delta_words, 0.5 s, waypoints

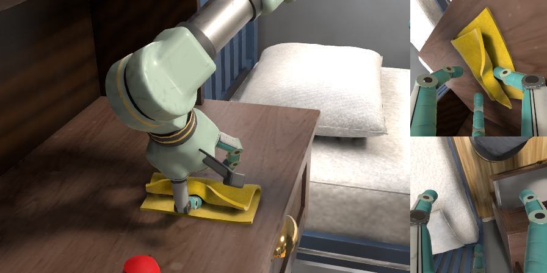R 443 295 1002, 0 100 0, -89 0 -45, 142, tips 0 -82 147, 71 41 147, -71 41 147. L -21 407 699, 18 80 58, -22 60 -77, 57, tips 0 36 146, 32 -18 147, -31 -18 146. Camera 1244, -2 44 90, 100 3 0

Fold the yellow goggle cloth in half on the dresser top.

R left 1 near 1 tipaway 0 L left 1 near 4 tipnear 21 tipleft 7 open 5t500502501i501499500m498499499
